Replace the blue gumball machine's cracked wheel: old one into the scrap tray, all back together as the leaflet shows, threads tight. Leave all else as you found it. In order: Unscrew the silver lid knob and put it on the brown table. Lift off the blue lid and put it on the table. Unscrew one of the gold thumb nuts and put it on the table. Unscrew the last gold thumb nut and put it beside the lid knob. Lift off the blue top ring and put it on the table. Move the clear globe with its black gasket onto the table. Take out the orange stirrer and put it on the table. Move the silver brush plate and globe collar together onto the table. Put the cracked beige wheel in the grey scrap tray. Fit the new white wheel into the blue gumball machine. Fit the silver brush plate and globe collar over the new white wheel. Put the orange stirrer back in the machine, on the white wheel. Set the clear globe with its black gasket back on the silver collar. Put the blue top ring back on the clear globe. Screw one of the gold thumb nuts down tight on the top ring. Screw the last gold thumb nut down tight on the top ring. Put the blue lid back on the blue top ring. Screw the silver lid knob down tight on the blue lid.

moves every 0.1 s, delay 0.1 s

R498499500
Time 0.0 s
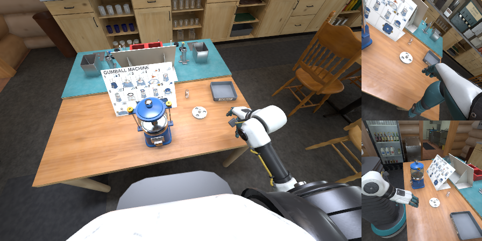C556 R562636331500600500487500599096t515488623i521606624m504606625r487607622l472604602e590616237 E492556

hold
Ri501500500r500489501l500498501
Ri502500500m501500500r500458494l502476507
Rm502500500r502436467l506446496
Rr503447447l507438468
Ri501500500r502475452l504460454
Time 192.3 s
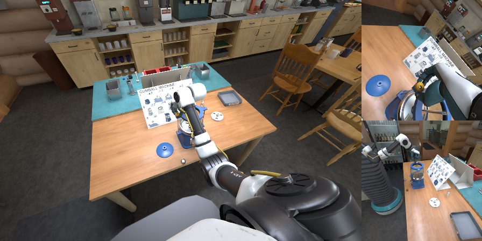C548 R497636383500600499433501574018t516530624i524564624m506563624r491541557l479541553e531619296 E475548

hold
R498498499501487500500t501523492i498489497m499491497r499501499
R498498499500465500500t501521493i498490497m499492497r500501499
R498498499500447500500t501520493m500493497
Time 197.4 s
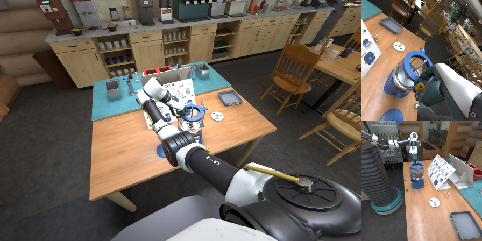C548 R497636383500600500599500513024t515528624i524567625m506567625r490540566l479539559e499598305 E475548

R500498498500495500500t500497501i500496501m500501501r500500501l500500501
R500498498500478500500t500505498i499499499m500498499
R500499498500459500500t501513496i499495498m499494498r500500497l500501498
R499499497500444500500t501515495m499493497l501500497
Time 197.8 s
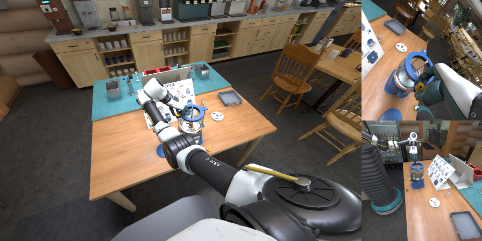C548 R497636383500600500597500524022t516528624i524563626m507566625r490541566l479539560e500601303 E475548

R500498497501439500500t500515496i499494498l501500497
R501498498501438500500t500515495i499493497m500493497r500500497l501501498
R501498499501438500500t499515495i499491497m500492497r500500497l501500498
R501497499501438500500l500500498
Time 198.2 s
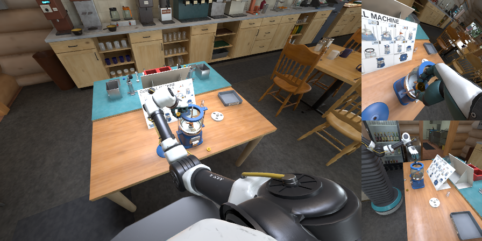C547 R497637383499600499553501585018t517531623i523564625m506565624r490541563l479540556e507615290 E475548

R501497500501438500500i499492498r500500497l500500498
R500497500500437500500
R500497500500437500500t499516495m500493498r500501497l500501498
R500497500500437501500
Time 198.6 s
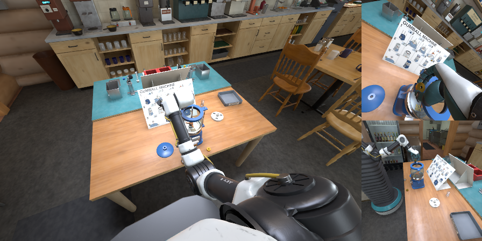C547 R497637383501600499473501596018t517531624i524563625m506564624r490540559l479540554e521621291 E475548

R500497500500437501500
R500498500500437501500t498517495i499494498m500494498r499501498l500501498
R499498500500437501500
R499498501499441501500
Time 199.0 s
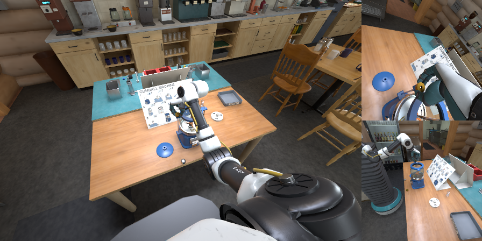C547 R496636383502600500410502545018t517531624i524563625m506564625r490541557l479541552e535615303 E475548

R499497501499446501500
R498497501499451501500
R498497501499457501500
R498497500499467501500
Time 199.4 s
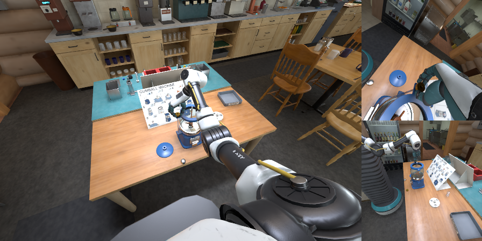C547 R497636383501600500404501473018t517531624i524563625m506564625r490542556l478542551e531600316 E475548

R498497500500482501500
hold
R497497499500499500500
hold
